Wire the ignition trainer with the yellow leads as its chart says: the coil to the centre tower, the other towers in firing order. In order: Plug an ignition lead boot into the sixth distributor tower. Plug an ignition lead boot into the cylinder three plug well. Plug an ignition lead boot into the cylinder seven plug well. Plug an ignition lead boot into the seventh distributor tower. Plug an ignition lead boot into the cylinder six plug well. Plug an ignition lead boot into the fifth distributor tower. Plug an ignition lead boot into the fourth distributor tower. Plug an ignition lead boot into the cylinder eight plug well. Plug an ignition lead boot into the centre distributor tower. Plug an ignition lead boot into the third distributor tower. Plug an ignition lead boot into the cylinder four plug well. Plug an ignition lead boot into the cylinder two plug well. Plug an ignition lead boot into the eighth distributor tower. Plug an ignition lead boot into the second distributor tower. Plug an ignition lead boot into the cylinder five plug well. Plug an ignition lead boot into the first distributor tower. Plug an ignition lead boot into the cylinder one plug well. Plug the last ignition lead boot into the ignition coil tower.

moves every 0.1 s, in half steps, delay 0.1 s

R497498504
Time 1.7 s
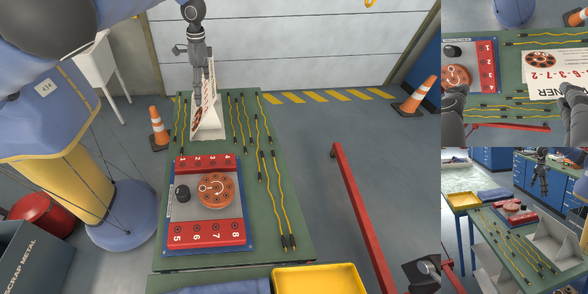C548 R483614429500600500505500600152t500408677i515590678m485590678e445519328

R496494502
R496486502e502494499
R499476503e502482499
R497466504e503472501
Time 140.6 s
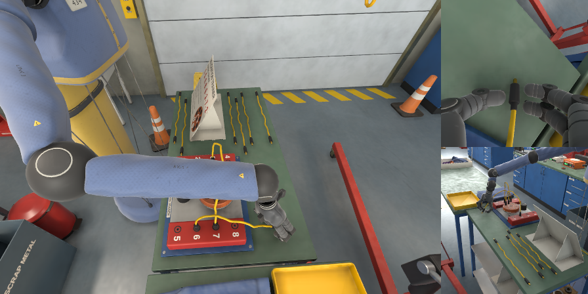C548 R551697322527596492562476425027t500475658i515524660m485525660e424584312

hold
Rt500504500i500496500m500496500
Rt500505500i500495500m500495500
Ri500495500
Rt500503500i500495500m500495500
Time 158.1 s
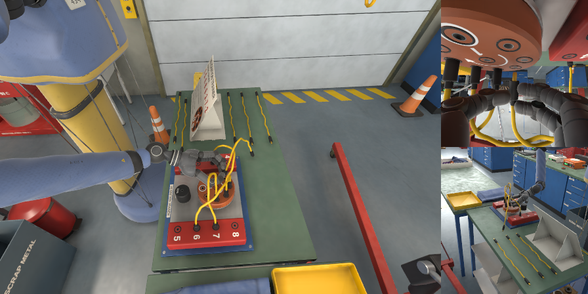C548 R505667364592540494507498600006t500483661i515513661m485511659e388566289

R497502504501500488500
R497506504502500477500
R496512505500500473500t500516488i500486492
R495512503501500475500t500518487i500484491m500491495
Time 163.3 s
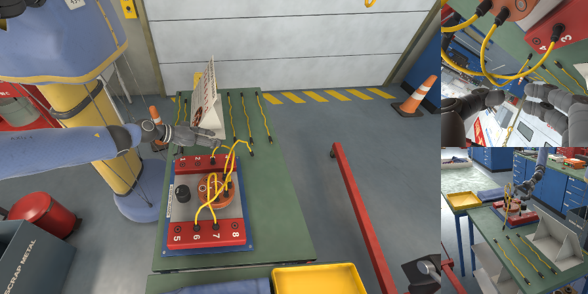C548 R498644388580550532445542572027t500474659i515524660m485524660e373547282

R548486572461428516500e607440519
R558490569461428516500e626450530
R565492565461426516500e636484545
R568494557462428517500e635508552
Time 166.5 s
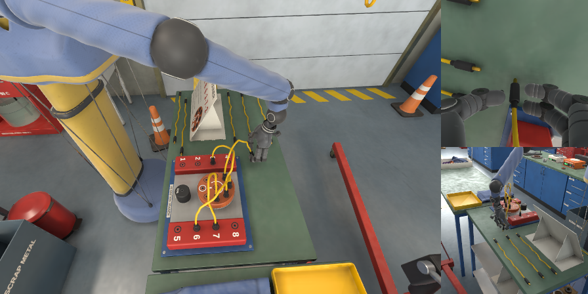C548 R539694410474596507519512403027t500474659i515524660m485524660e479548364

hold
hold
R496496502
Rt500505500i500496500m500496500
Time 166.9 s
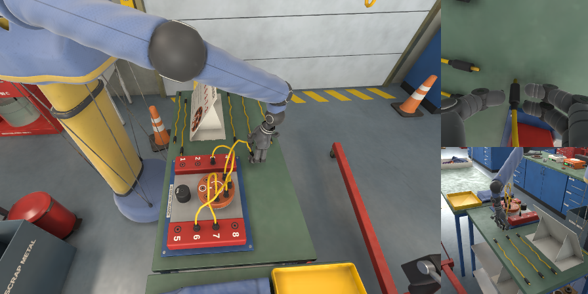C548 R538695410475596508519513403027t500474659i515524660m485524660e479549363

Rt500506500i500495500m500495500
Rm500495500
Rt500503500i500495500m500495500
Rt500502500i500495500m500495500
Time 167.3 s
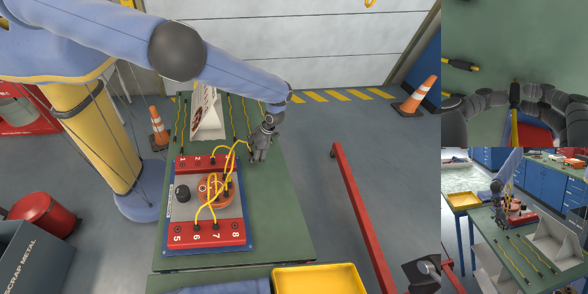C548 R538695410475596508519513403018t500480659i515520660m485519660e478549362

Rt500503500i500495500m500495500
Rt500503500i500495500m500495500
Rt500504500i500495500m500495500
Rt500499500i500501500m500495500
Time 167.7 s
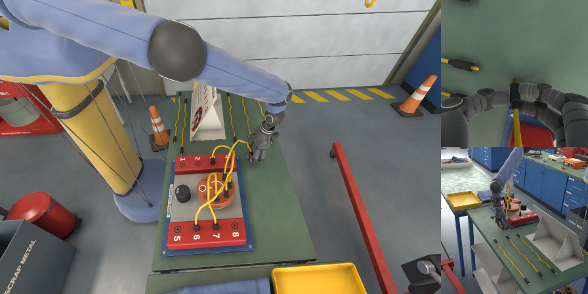C548 R538695410475596508519513403010t500482659i515516660m485514660e478549362

Rt500500499i500499499m500499499
R499496503t500506496i500494497m500495497
R499488503t500514492i500489494m500491494
R499476498500502500500
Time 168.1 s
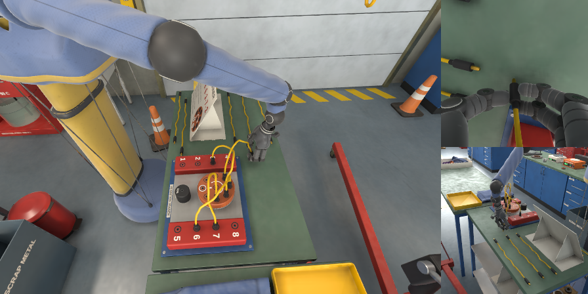C548 R538695410475596508519513403008t500483658i515515660m485511660e478549363

R501454484500508500500i500488494
R505436461500516500500t500513493i500487493m500492496
R510432427500528500500i500486493m500492496
R511436400503540501500t500515492i500485492m500491496
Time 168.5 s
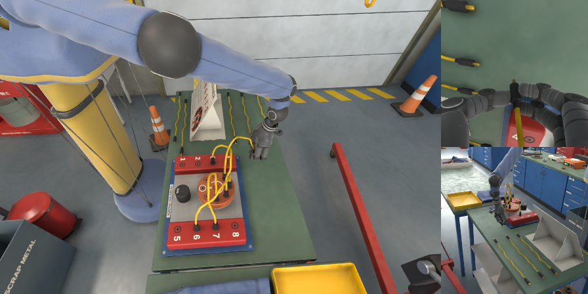C548 R539684404476597510510513401006t500484658i515515661m485509659e476543356

R510438380504550500500t500516490i500483491m500490495
R508440372509556500500t500517489i500482489e438480406
R507446377514558497500e427488402
R504448381519564497500t500516491i500477487m500496499e411504397
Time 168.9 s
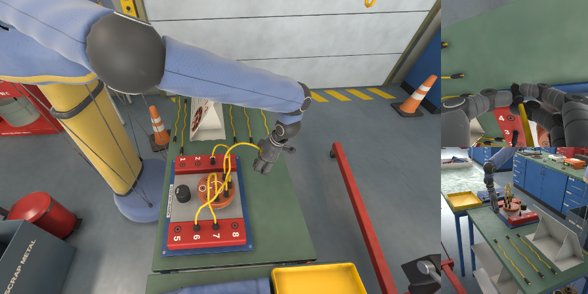C548 R542672377483596523471517406000t500487657i515517662m485502656e464537336

R493460395521568498500i500476486m500498500
R488468407523570497500
R480474409523578502500t500516490i500474485m500497500
R467480405522590511500
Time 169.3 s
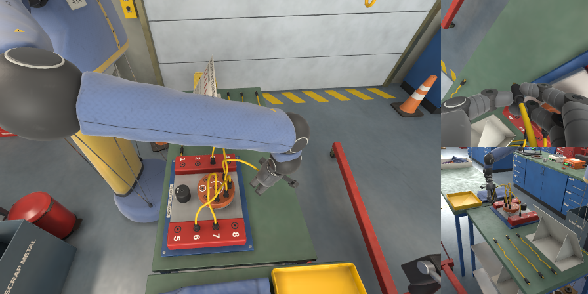C548 R542663354502591542429531437000t500487658i515517662m485502656e441540312

R456482401521598519500t500517489i500477488m500492495
R449484396519600524500
R442488397519598528500
R440494401522598529500e395516457
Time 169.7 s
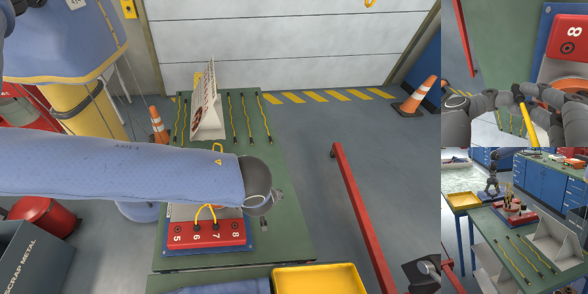C548 R533660331522586546402520507000t500488658i515517663m485500656e412547294

R439504417520590526500
R443522446515570521500
R450538481512550514500
R463542515505528506500
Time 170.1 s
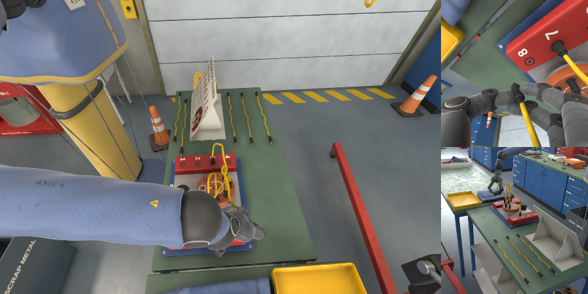C548 R520663314532585541424498564000t500488658i515517663m485500656e390550286

R470542529501512502500
R480536531499506498500m500494496
R485530523499504498500
R491522514t500518489i500476487
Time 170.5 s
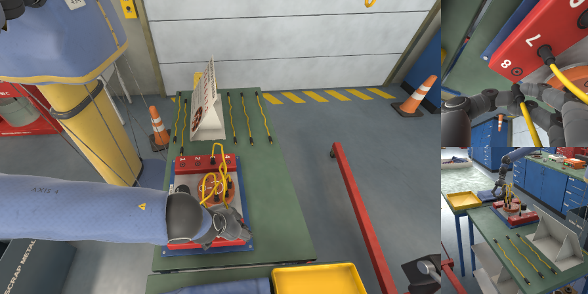C548 R515673319535585538431496572000t500488658i515518663m485500656e383554285

R497512508
Rt500518488m500493495
hold
hold
R501502502495500516500
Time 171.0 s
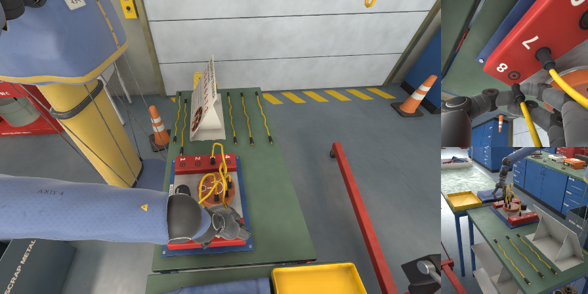C548 R514676320535585538431496572000t500488659i515518664m485500657e383555285

R505506502489500535500
R513506504484500544500
R511508503484500542500
R505508502490500528500
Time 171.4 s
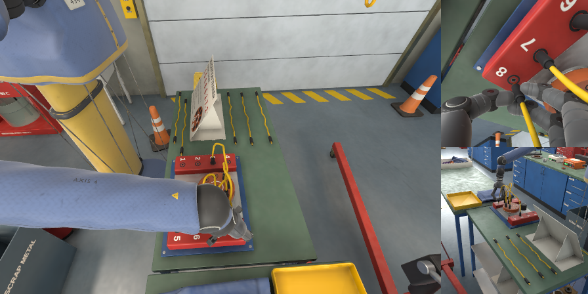C548 R515678320517593533433486573000t500488659i515518664m485500657e399555290

R498508501e544500520
R495506503t500516489m500494496
R496504502t500513491i500478488m500496497
Rt500515490i500477488m500494497
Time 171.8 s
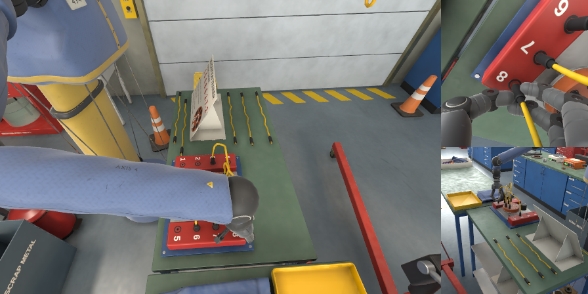C548 R515680319505596529435482574000t500488659i515518664m485500657e409555294

R500504504t500517489i500475487m500493496
Rt500518488i500475486m500492495
hold
hold
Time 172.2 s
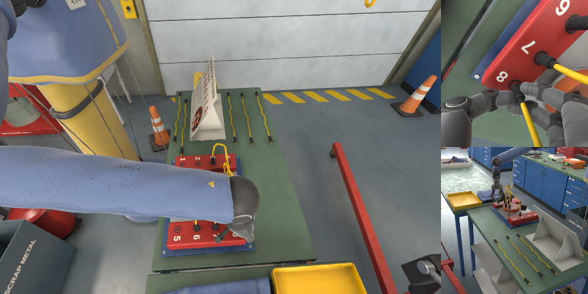C548 R516681320505596528435482574000t500488659i515518664m485500657e410555294

R500504504500500500500
R500510504501500502500
R500518504502500504500
R501526506502500504500
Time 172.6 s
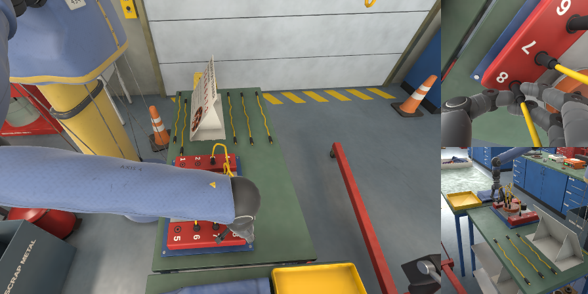C548 R516681319504596529435481574000t500489659i515518664m485500657e411556295

R500530504502500504500
R498526505
hold
R496522506
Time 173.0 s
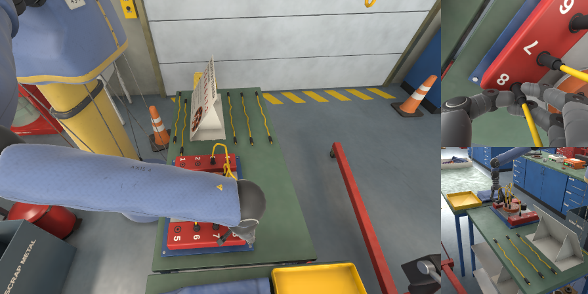C548 R516683319502595530436478574000t500489657i515519663m485499656e415557297

R496508506500500500500
R496496506
R498494505
hold
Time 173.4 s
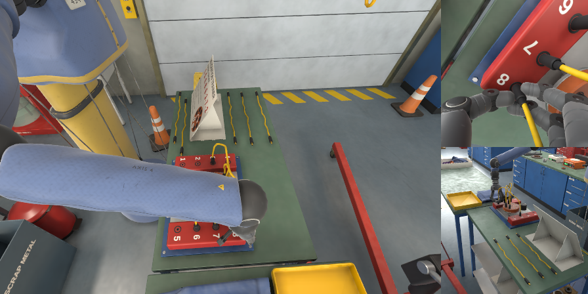C548 R516683319501595530436478573000t500489657i515519664m485499656e415557297

hold
Rt500514491i500479489m500496497
Rt500503496i500488492m500507500
R498496505t500490501i500501495m500520503
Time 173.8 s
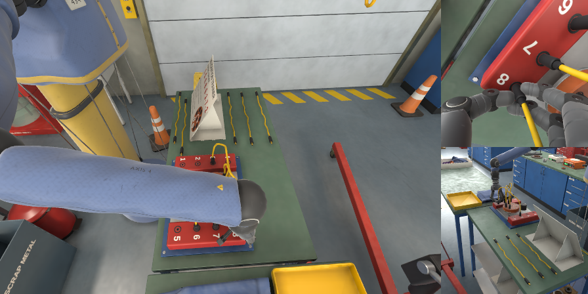C548 R516683319501595530436478574000t500489658i515519664m485499657e414557297

Rt500485503i500505496
Rt500484504i500507497m500519504
Rt500491501i500507498m500518502
Rt500498499i500503500m500515501
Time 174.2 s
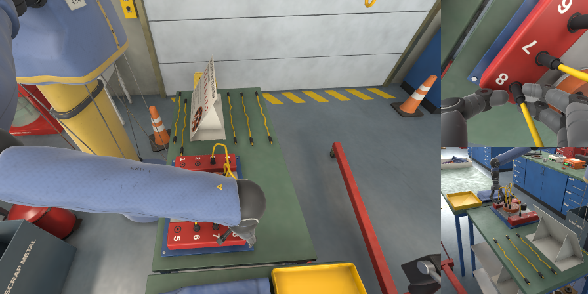C548 R516683320502595530436478573021t500477660i515522660m485517659e414557296

Rm500511500
Rt500501499i500499501
Rm500501500
R496494502m500499500
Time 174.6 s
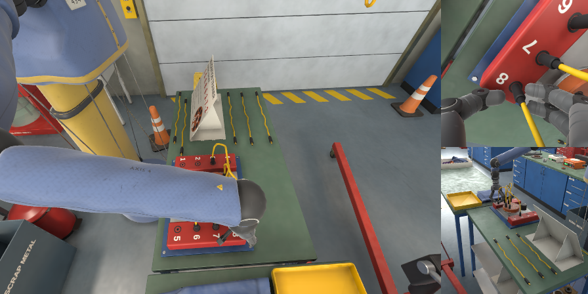C548 R516683320502595530436478573032t500474659i515525660m485532660e414557297

R496488500498498501500m500497500
R494474496498494501500m500495500
R491460491500488500500m500495500
R488452481500484500500m500495500
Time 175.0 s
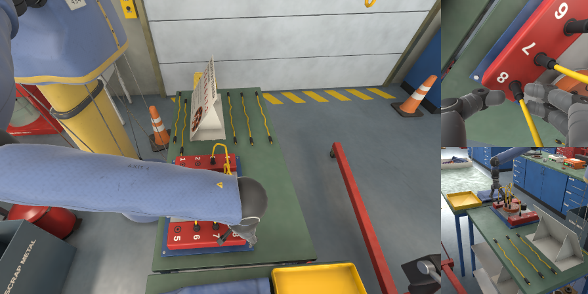C548 R515679319500596530433478571030t500474659i515524660m485529660e413555296

R486448473500482500500
R484442465501486502500
R482432460501492502500m500497499e499462494
R487424466499494503500e507446496
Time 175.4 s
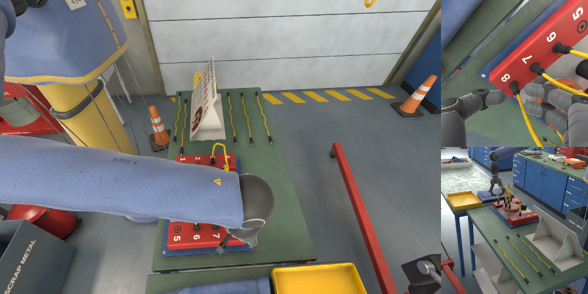C548 R512668312497595530426478563028t500474659i515524660m485526660e412549294

R498416483499494503500e519448502
R513412504498492505500e532458515
R534408534497488508500e563462531
R552412566494486510500e591460545
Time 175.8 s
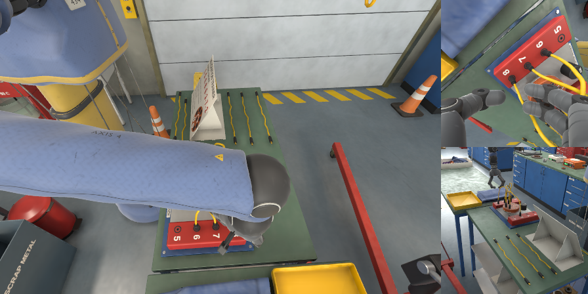C548 R513650309494596529423477560027t500475659i515524660m485524660e412537293

R557420590490484512500e604450559
R555434607488482511500e607436568
R546458620485480510500e607422577
R535482626482480509500e610416592
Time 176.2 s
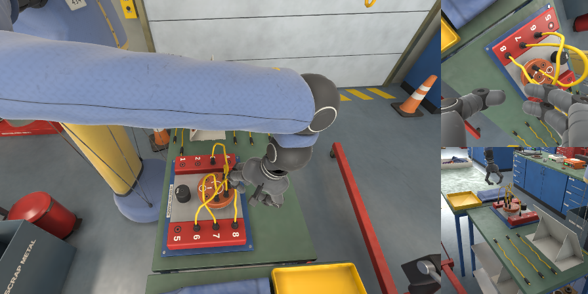C548 R525635329484597521418475551027t500475659i515524660m485524660e431525303

R527508628481482507500e606420601
R519530628480482506500e600458602
R512542624479480504500
R506554625479480502500
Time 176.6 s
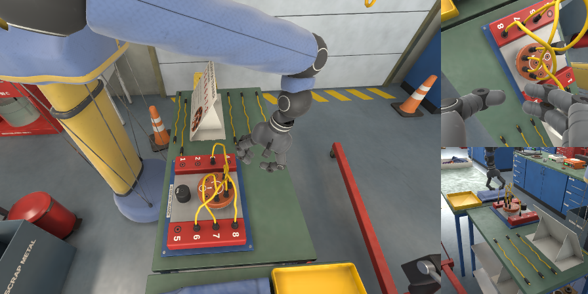C548 R531638356477597503412478542027t500475659i515524660m485524660e452509323

R500560622479480499500
R496564619481480498500
R492566619483478498500e564534593
R488568616485478497500e562538599
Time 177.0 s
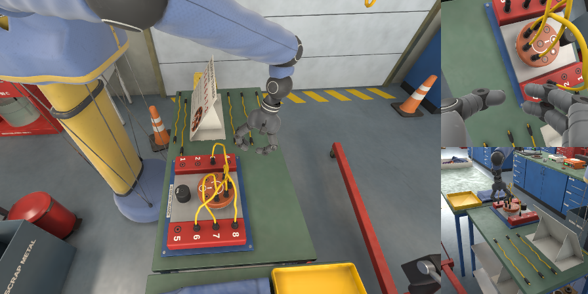C548 R531653382477596485406483531027t500475659i515524660m485524660e468514342

R486564613485478497500e556546600
R485566616487476496500e551546604
R482568613488476495500
R482560613490478494500
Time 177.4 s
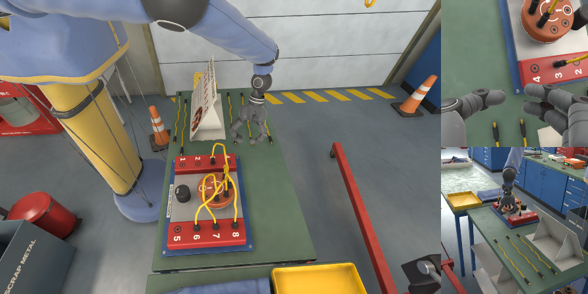C548 R529668407484594471402488515027t500475659i515524660m485524660e481523365

R474560612491478496500
R474556606493478495500
R474554594495482494500e519542589
R477548573495486496500
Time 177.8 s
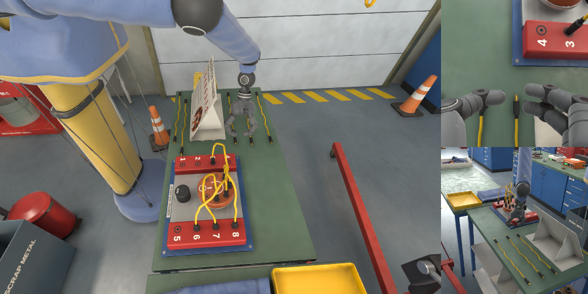C548 R524682430492592463400492500027t500475659i515524660m485524660e488533387

R481542546498490496500
R488536524499494498500
R494524510
R497512504
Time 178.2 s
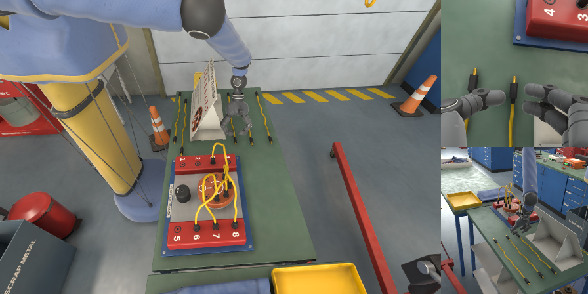C548 R521691439496592460400493493027t500475659i515524660m485524660e490541399

R497504504
hold
hold
hold
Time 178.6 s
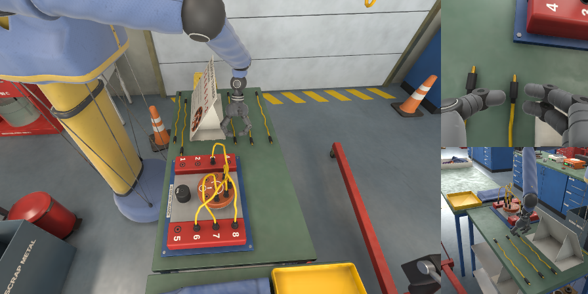C548 R521693439496592460400493493027t500475659i515524660m485524660e490542400

R497516499501500497500t500504500i500495500m500495500
R496534497500500496500
R496534497t500504500i500495500m500495500
R499522503t500503500i500495500m500495500
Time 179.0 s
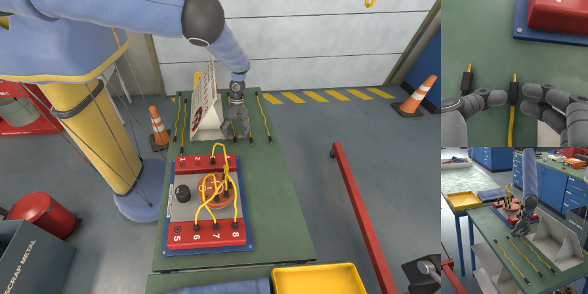C548 R521698439498592460400495493020t500478659i515521660m485520660e490545400

R497510504t500503500i500495500m500495500
R497502504t500503500i500495500m500495500
Rt500504500i500495500m500496501
Rt500504500i500495500m500496501
